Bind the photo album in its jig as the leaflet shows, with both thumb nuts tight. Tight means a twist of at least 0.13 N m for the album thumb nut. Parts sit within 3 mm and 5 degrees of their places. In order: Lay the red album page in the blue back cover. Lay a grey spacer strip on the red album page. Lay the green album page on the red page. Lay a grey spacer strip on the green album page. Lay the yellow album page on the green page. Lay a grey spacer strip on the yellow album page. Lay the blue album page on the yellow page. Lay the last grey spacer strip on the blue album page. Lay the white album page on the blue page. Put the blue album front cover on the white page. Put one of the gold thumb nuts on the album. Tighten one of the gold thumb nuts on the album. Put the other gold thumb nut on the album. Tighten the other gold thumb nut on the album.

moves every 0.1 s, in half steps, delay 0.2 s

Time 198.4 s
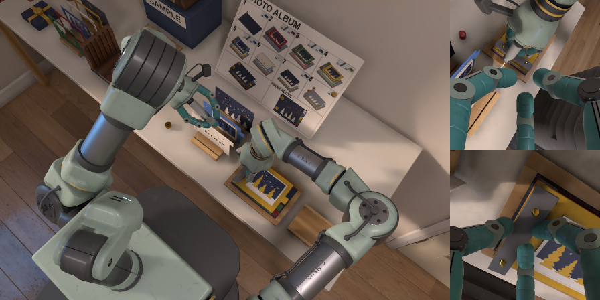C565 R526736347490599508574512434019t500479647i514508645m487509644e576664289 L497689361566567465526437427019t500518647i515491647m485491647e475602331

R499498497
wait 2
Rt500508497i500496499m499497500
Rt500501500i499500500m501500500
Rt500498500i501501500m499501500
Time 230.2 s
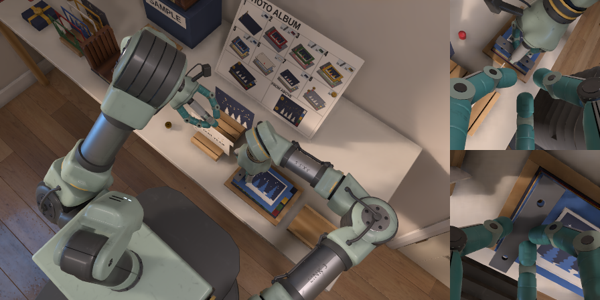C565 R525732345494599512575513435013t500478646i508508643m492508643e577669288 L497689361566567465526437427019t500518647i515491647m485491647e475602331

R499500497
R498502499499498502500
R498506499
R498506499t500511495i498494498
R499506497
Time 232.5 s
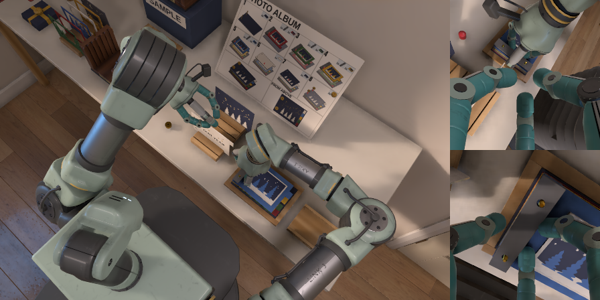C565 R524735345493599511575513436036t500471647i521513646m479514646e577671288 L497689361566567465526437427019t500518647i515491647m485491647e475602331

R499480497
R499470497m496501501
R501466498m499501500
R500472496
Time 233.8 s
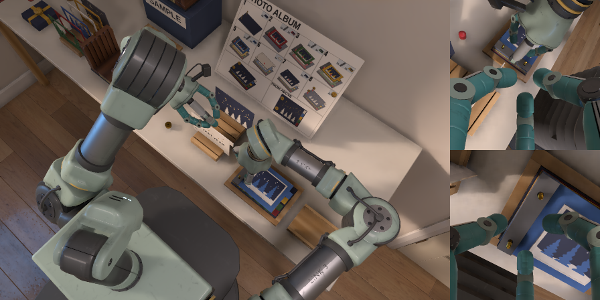C565 R525729345492599513577514438040t500472646i524514646m475514647e579667286 L497689361566567465526437427019t500518647i515491647m485491647e475602331

R506470492535470499500t500505499i494496498m506496498
R505472493535468499500t500504501i497498501m503498501
R502474494535468499500t500503501m502499501
R504476495535468499500t500503501i499499501m502499501
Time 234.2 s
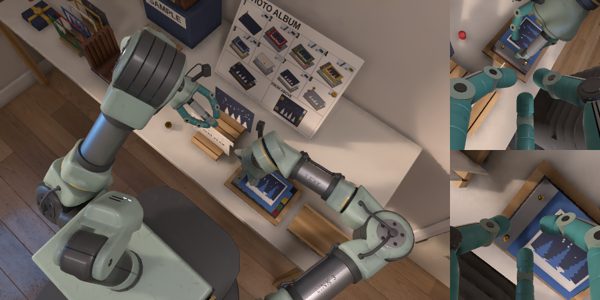C565 R526724344489595530586524455029t500477645i519511645m481511645e584667278 L497689361566567465526437427019t500518647i515491647m485491647e475602331

R503478497535468499500t500504500i496498500m504498500
R503480497535468499500t500503499i496498499m504498499
R501482498535468499500t500506497i492496496m508495496
R500484500534470501500t500502500i498499500m501499500
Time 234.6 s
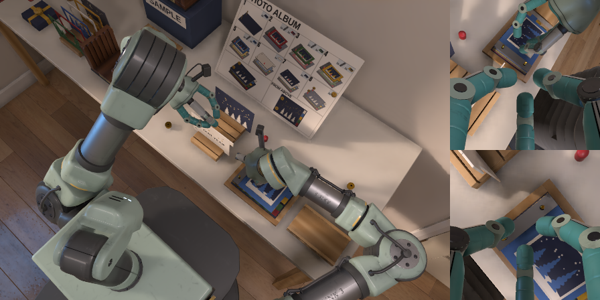C565 R526720344483587545592530477022t500481647i517509646m484510647e589670269 L497689361566567465526437427019t500518647i515491647m485491647e475602331

R500486500534470501500t500503500i497498499m504498499
R501486503535468499500t500505498i494496497m506496497
R499490502535468499500t500499501i502501501m499501501
R498490504535468499500t500502499i498499499m502499499
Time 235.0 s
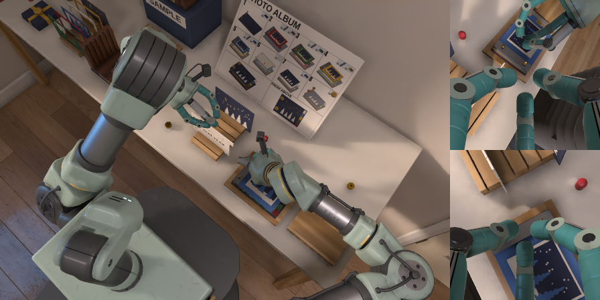C565 R526718344474577558594533499013t500485646i513507645m488507645e592676260 L497689361566567465526437427019t500518647i515491647m485491647e475602331

R496494505535468499500t500498502i503502503m497502503
R497494507537468500500t500501500i499500500m501499500
R494496508534468501500t500505498i494497497m506496497
R494498508534468501500t500501500i499500500m501500500
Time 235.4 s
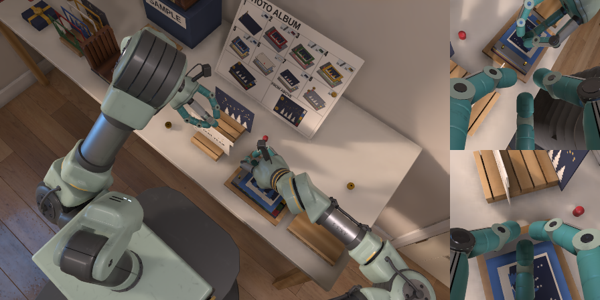C565 R526716345463565566593530523011t500486646i512507645m489506645e593682253 L497689361566567465526437427019t500518647i515491647m485491647e475602331

R492498510534468501500t500503499i496498499m504498499
R492500510535470499500t500496502i504502503m495503503
R489500511537470500500
R488502513535470499500
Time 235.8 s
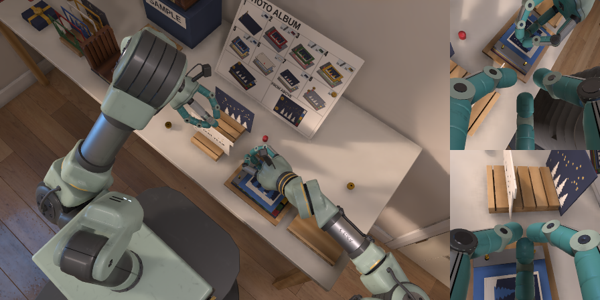C565 R525716347450552569586524544004t500489645i509505644m492505644e594686248 L498689361566567465526437427019t500518647i515491647m485491647e475602331

R488504514535468499500
R485506515535468499500
R482508517537468500500
R480508518535470499500
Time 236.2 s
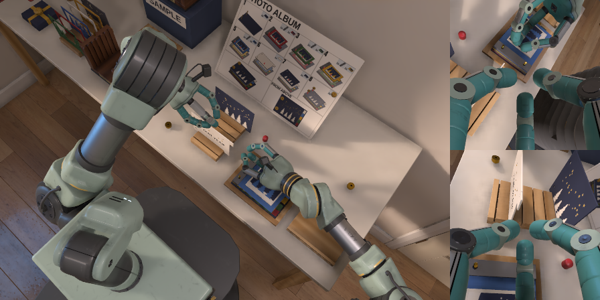C565 R523717349438539568577513562012t500485646i512507646m488507646e593692247 L497689361566567465526437427019t500518647i515491647m485491647e475602331

R478506517528478501500
R478506517517486501500
R482504512
hold
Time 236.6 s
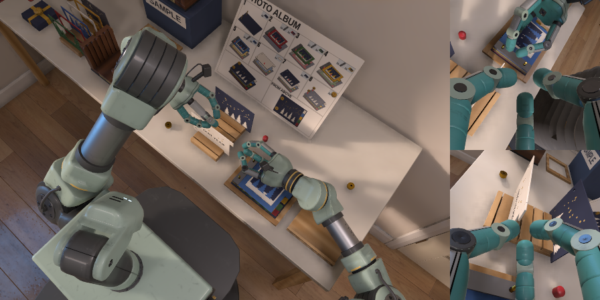C565 R521718352428527564567501575013t500485646i512507646m488507646e589704250 L498689361566567465526437427019t500518647i515491647m485491647e475602331

hold
hold
hold
R496498500
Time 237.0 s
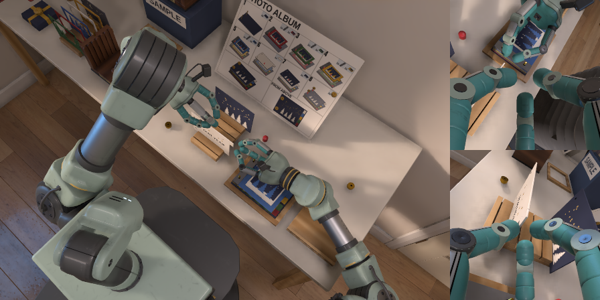C565 R519718353427526563565500576013t500485646i512507646m488507646e588705251 L497689361566567465526437427019t500518647i515491647m485491647e475602331

R492498503
R489500506
R488502508
R485502509
R485502509
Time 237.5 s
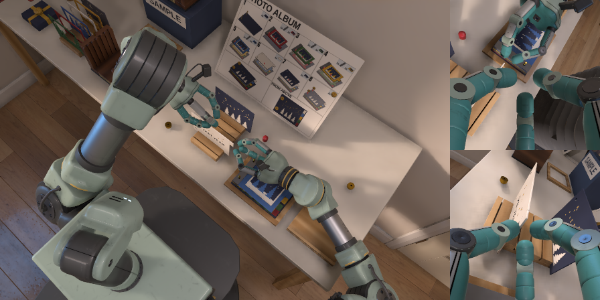C565 R518719354427526563565500576013t500485646i512507646m488507646e588705252 L497689361566567465526437427019t500518647i515491647m485491647e475602331

R485500509
R487502510
R487502510
R487502510
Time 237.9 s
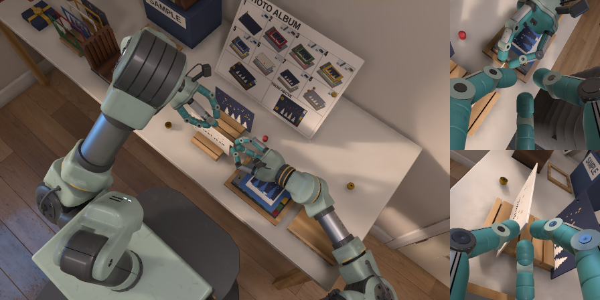C565 R516720356427526563565500576013t500485646i512507646m488507646e587705254 L497689361566567465526437427019t500518647i515491647m485491647e475602331

R488500508
R488500508
R488500508
R488502508
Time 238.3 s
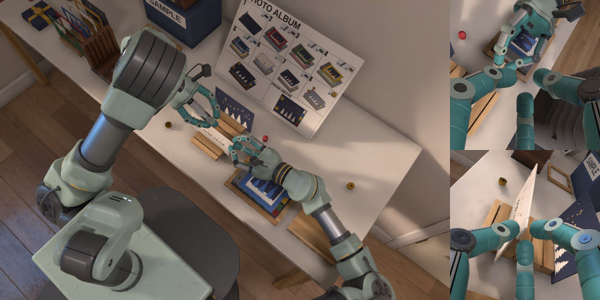C565 R515720358427526563565500576013t500485646i512507646m488507646e586706256 L497689361566567465526437427019t500518647i515491647m485491647e475602331

R488502508
R489502506
R487500505
R489500506e497496512
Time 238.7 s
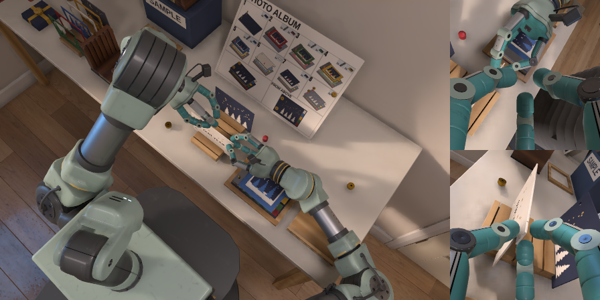C565 R513721359427526563565500576013t500485646i512507646m488507646e585706258 L497689361566567465526437427019t500518647i515491647m485491647e475602331

R489500506
R489500506
R490500504
R492498503
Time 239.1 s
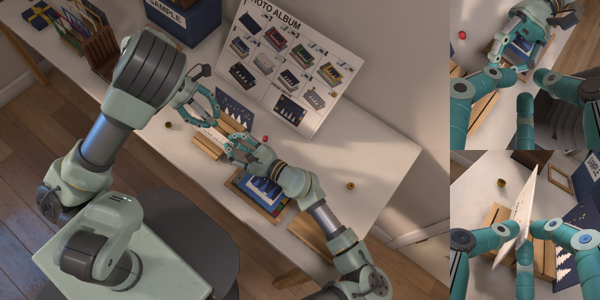C565 R512721360427526563565500576013t500485646i512507646m488507646e585705260 L497689361566567465526437427019t500518647i515491647m485491647e475602332

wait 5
R496498498
hold
hold
Rt500505500i496498500m504498500
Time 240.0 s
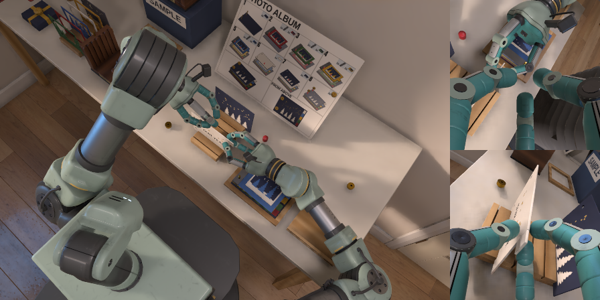C565 R511722361427526563565500576013t500485646i512507646m488507646e585705261 L497689361566567465526437427019t500518647i515491647m485491647e475602332

R496496498
Ri496498500m504498500
Rt500505500i496497500m504497500
Rt500499500i498498500m505497500
Rt500499500i500500499
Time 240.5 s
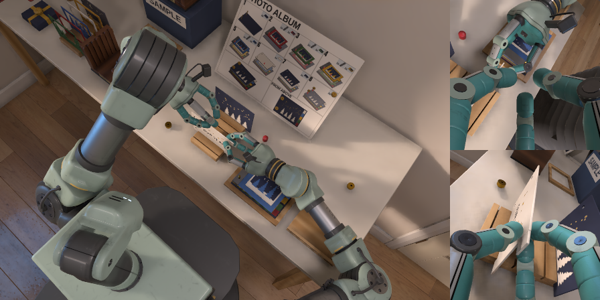C565 R511721361427526563565500576005t500489647i509506647m491506647e585705261 L497689361566567465526437427019t500518647i515491647m485491647e475602332

Rt500508496i491494495m509494495
Rt500521488i477487483m522487482
Rt500531479i467481469m532481467
Rt500532477i466480465m534479463
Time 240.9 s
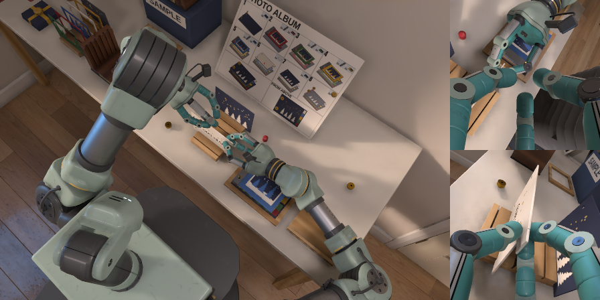C565 R511721361427526563565500576000t500490647i506504646m494504647e585705261 L497689361566567465526437427019t500518647i515491647m485491647e475602332

Rm533480465
Rt500530478i467480466
hold
R502496496
R508492490
R516486483
R521478476
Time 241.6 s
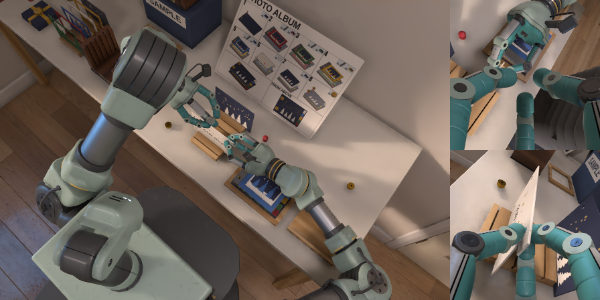C565 R511721361427526563565500576000t500492646i505504645m495504646e585705260 L497689361566567465526437427019t500518647i515491647m485491647e475602332

R523468475
R521458476
R520450478
R519444480
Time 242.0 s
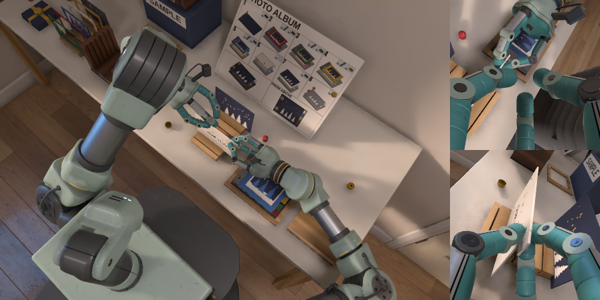C565 R514718357427526563565500576000t500492646i505504645m495504646e587703256 L497689361566567465526437427019t500518647i515491647m485491647e475602332

R524446478
R528452473
R539466464
R549480453
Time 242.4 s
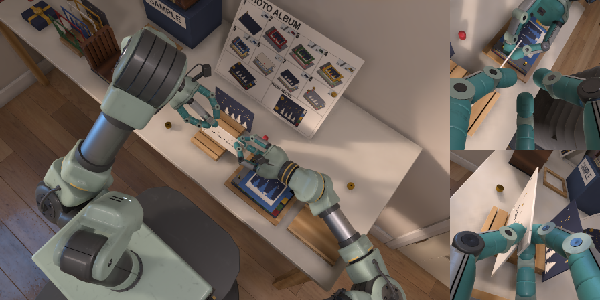C565 R518710354427526563565500576000t500492646i505504645m495504646e590698252 L497689361566567465526437427019t500518647i515491647m485491647e475602332

R558492442
R568496435
R571496432
R574496431e504496417
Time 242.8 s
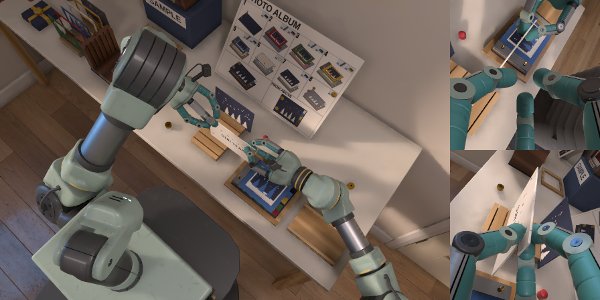C565 R527707346427526563565500576000t500492646i505504645m495504646e592698241 L497689361566567465526437427019t500518647i515491647m485491647e475602332

R568496439
R558498448
R545498464493500506500
R535498478481502514500
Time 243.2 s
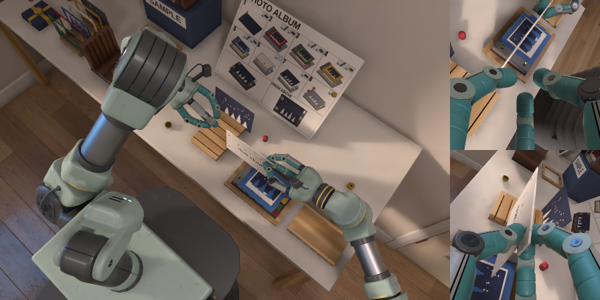C565 R539707336427526563566500576000t500492646i505504645m495504646e592697228 L498689360566567465526437427019t500518647i515491647m485491647e475602332

R527500487471502523500
R523500490466504525500
R520504493463504526500
R518504492463504528500
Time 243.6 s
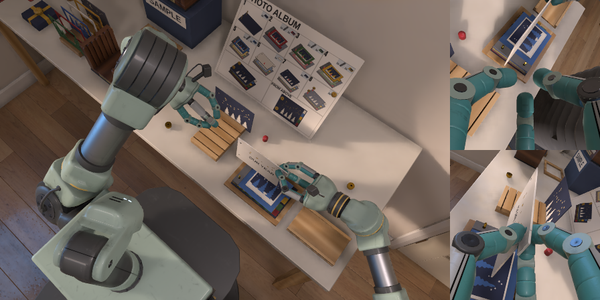C565 R545707332425526561566513574000t500492646i505504645m496504646e592696226 L498689361566567465526437427019t500518647i515491647m485491647e475602332

R516504493463504528500
R515506495463504528500
R512508496463504528500
R512510496463502528500e504490517
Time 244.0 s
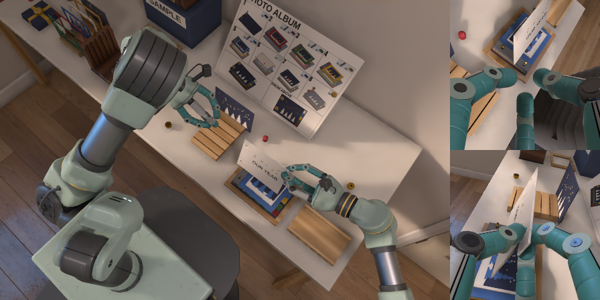C565 R549708330423527557563538568000t500492646i505504645m496504646e593695227 L498689361566567465526437427019t500518647i515491647m485491647e475602332

R512510498463504528500
R512510498463504528500
R507512499461504527500
R506510500463504528500
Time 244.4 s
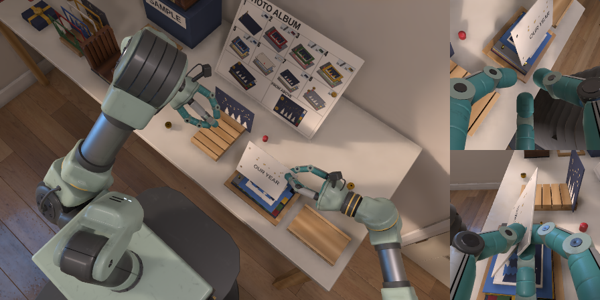C565 R551710330419526553557561556000t500492646i505504645m496504646e593693228 L498689361566567465526437427019t500518647i515491647m485491647e475602332

R506514502463502526500
R505514504467502523500
R505518504469502522500
R505522504469504522500
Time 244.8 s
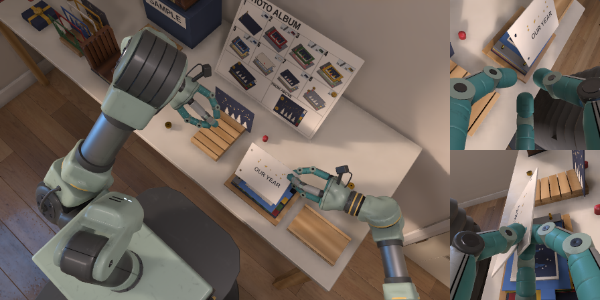C565 R553712330417524550547579540000t500492646i505504645m496504646e593694231 L498689360566567465526437427019t500518647i515491647m485491647e475602332

R503526503469504522500
R504530502469504522500
R504532502469504522500
R503532503469504522500
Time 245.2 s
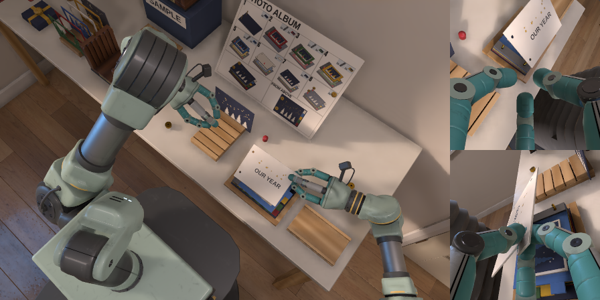C565 R554716331414522547536590524000t500492646i505504645m496504646e593696234 L498689361566567465526437427019t500518647i515491647m485491647e475602332

R503530503469504522500
R501528503469502522500
R499524502469502522500
R499520502469502522500
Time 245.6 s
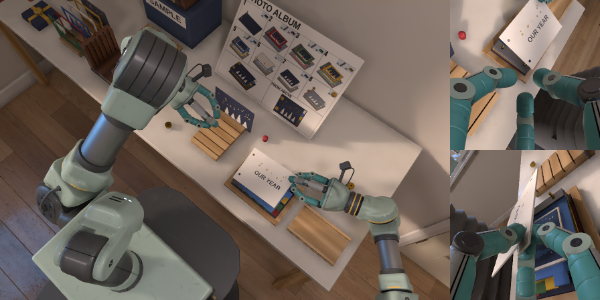C565 R555722331413519545525597508000t500492646i505504645m496504646e592698237 L498689361566567465526437427019t500518647i515491647m485491647e475602332

R499516502475504520500
R500512500481502514500
R500506500490502509500
hold
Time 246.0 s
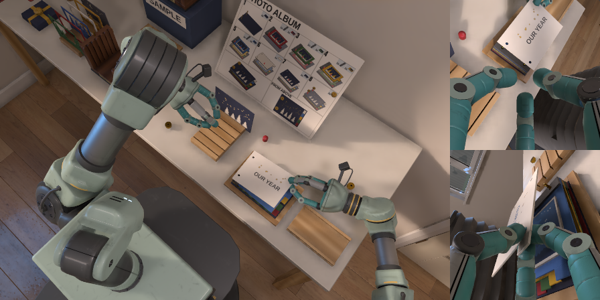C565 R555725331411515544513599491000t500492646i505504645m496504646e591700239 L498689361566567465526437427019t500518647i515491647m485491647e475602332

hold
hold
R497500501
R497502501e501496509
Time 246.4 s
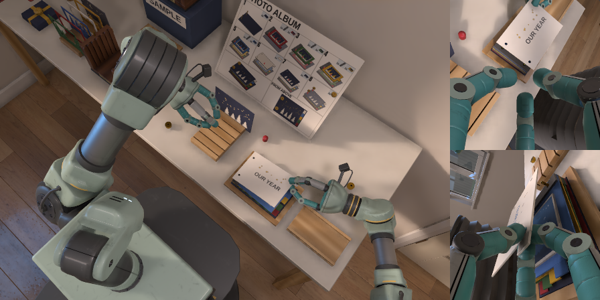C565 R555726331411514544510599488000t500492646i505504645m496504646e591700239 L498689360566567465526437427019t500518647i515491647m485491647e475602332

R498506499
R500508500500502500500
R500510500
R500510500
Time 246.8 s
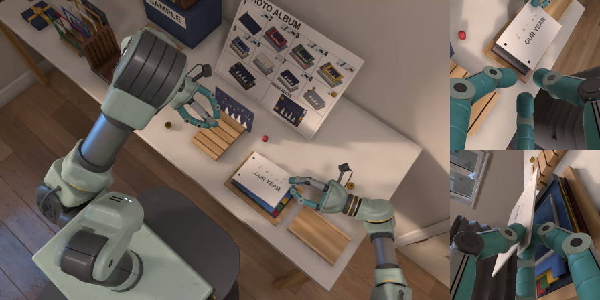C565 R556727331411514544510599488000t500492646i505504645m496504646e591700240 L498689361566567465526437427019t500518647i515491647m485491647e475602331

R497508501
R497504501502502501500
hold
hold
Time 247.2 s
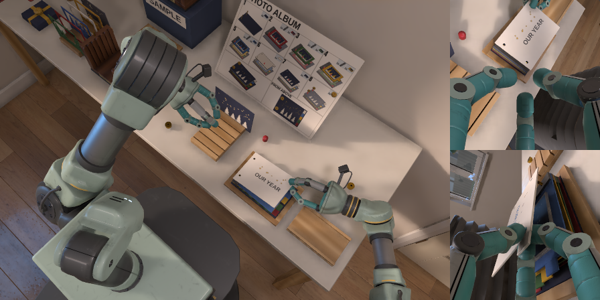C565 R556729332412514544510599488000t500492646i505504645m496504646e591701240 L498689361566567465526437427019t500518647i515491647m485491647e475602331

R498498499500500500500
hold
R496498498
hold
R496500498
R499504497
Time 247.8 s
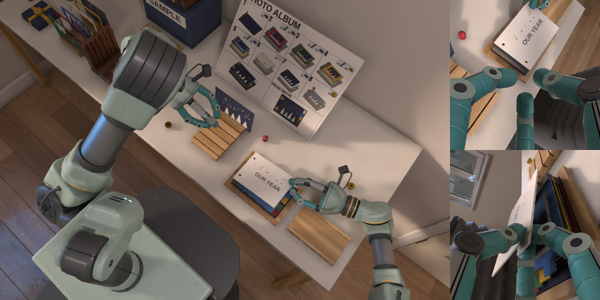C565 R556730332412514545509599489000t500492646i505504645m496504646e591701240 L498689361566567465526437427019t500518647i515491647m485491647e475602331

R499508497
R496508498
R496508498
R496508498
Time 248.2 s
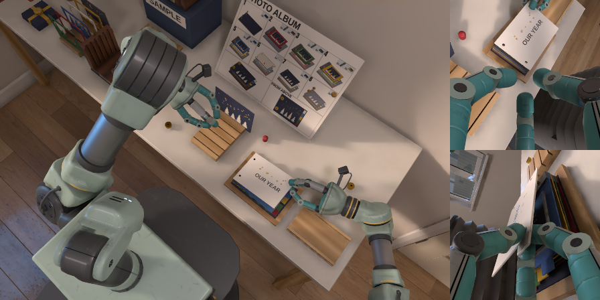C565 R556731331412513545509599489000t500492646i505504645m496504646e591702240 L498689361566567465526437427019t500518647i515491647m485491647e475602331

R498506499498500499500
R497498501494500493500
R497490501492500493500
hold
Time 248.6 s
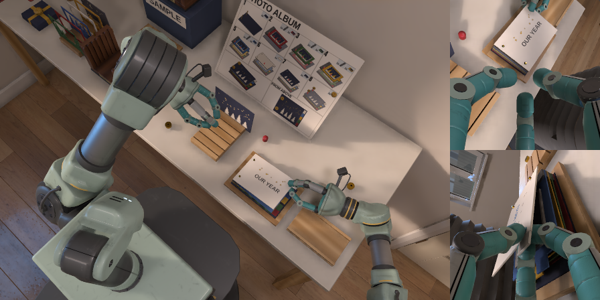C565 R556732331412514545510599488000t500492646i505504645m496504646e590702240 L498689361566567465526437427019t500518647i515491647m485491647e475602331

R496492498497500497500
hold
hold
hold
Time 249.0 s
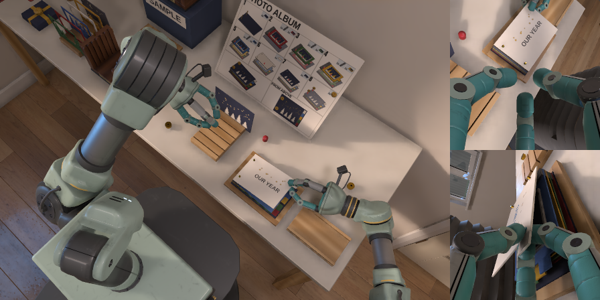C565 R556731331412518544513598485000t500492646i505504645m496504646e591701240 L498689361566567465526437427019t500518647i515491647m485491647e475602331

Rt500518489i479487484m521487483
Rt500502499i498499499m502499499
Rt500499500i501501500m499501500
R497498501t500498500i502501500m498501500
Rt500497499i503501499m497501499
Rt500493500i506503500m493503500
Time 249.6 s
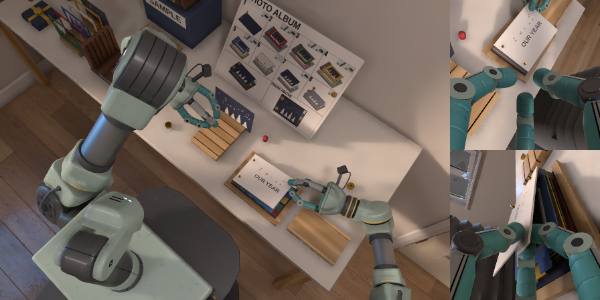C565 R556731331412518544513598485002t500490647i507505646m494506647e591700240 L498689360566567465526437427019t500518647i515491647m485491647e475602331

Rt500491500i507503501m492503500
Rt500494500i506503501
Rt500498500i504501501
Rm498500500
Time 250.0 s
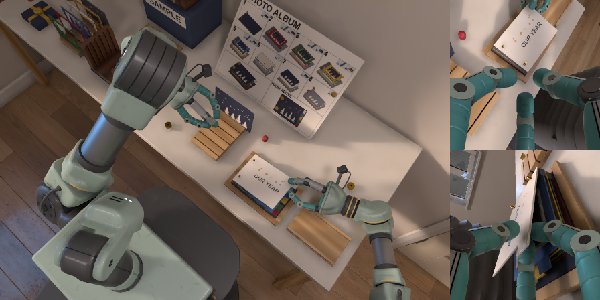C565 R556731332412518544513598485016t500482646i512508646m487509646e591701240 L498689361566567465526437427019t500518647i515491647m485491647e475602331

R496498498499500497500
R500498496494500493500
R503498493489500489500
R512498487487500484500i501501500
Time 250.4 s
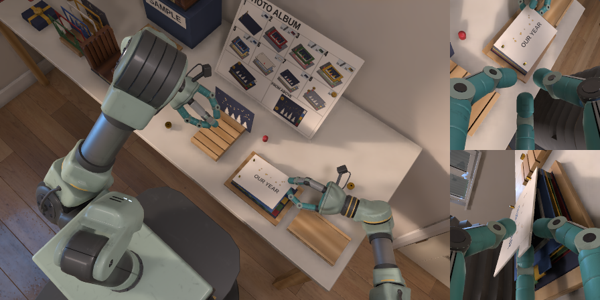C565 R556732332412519544514598485019t500482646i515509646m485509646e591700240 L498689361566567465526437427019t500518647i515491647m485491647e475602331

R516498483485500483500
R522498479484500481500
R526496474484500481500
R532494470484500481500
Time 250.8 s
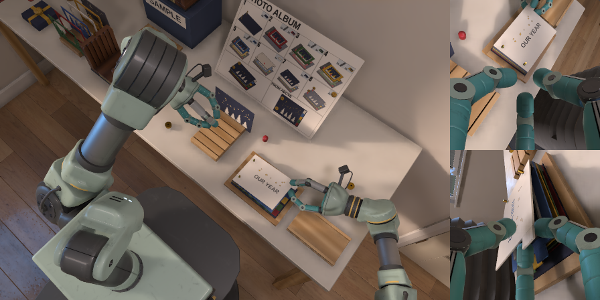C565 R559732329415530542522595477020t500482646i516510647m485509646e593695238 L498689361566567465526437427019t500518647i515491647m485491647e475602331

R531494472485500483500
R522494479
hold
hold
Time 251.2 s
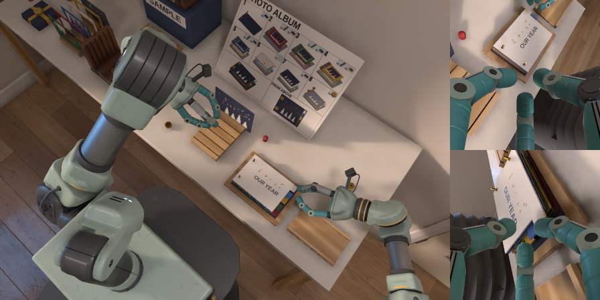C565 R564732325418541539531590470020t500482646i516510646m485509646e594690235 L498689360566567465526437427019t500518647i515491647m485491647e475602332

hold
hold
R497486503506496496500t500502499i498498499m502499499
R498474506515494491500t500505498i494496497m506496497
R495464511524490484500t500502499i498498499m502499499
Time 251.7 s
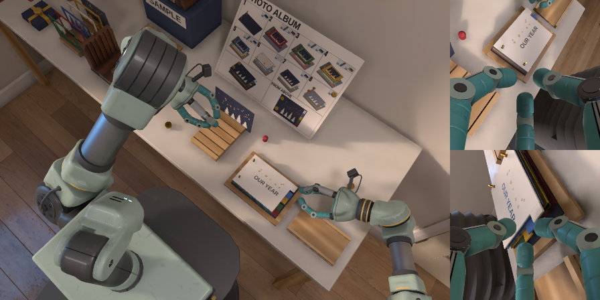C565 R564732324418542539532590470020t500482646i516509646m485509646e594690235 L498689361566567465526437427019t500518647i515491647m485491647e475602332

R493464517530490480500t500504499i494497498m505497498
R488466523534488479500t500499501i501501501m499501501
R485468531535488478500t500503499i496498498m504498498
R479470535537486478500t500499501i501501501m498501501e501492520
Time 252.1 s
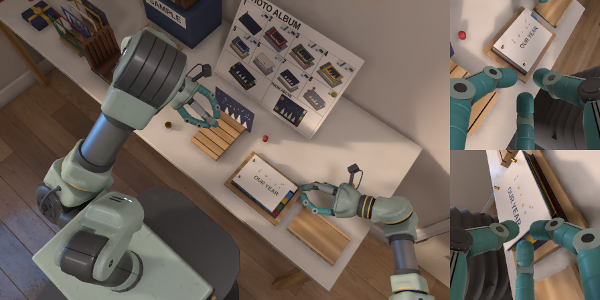C565 R564727327420544541542590485010t500486645i511506644m489506644e595688235 L498689360566567465526437427019t500518647i515491647m485491647e475602332

R477472540538488477500t500503499i496498499m503498499
R475474544537488478500t500499501i502501502m498501502
R474476548535488478500t500503499i497498499m503498499
R472478551535486478500t500498501i504502502m497502502
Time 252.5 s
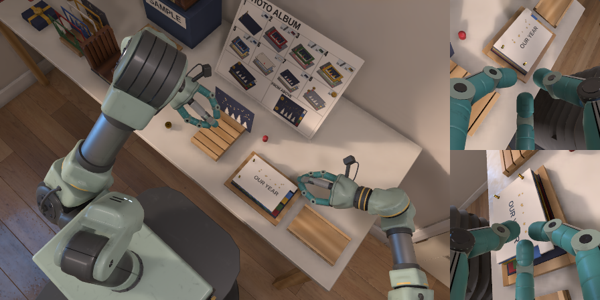C565 R561723333423545545553585507008t500487645i510506645m490506644e595687238 L498689361566567465526437427019t500518647i515491647m485491647e475602331

R469480554536486476500
R468484558538488477500
R465486559537488478500t500499501m498501501
R464488561537488478500
